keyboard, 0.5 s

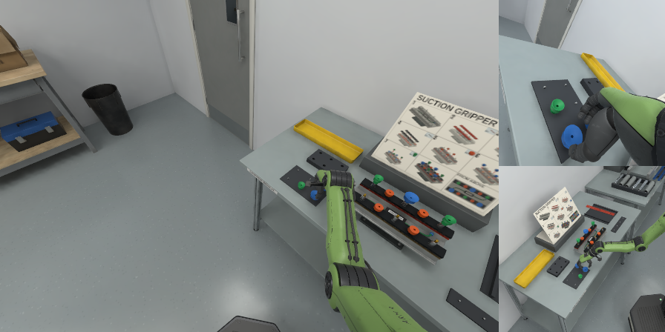R 277 684 481, 1 100 0, 22 0 98, 46, tips 15 16 124, 24 77 126, 6 77 126, -10 40 66. Base. Camera 1597, 0 74 67, 100 0 0

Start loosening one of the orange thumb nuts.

> r20 index -1 1 0
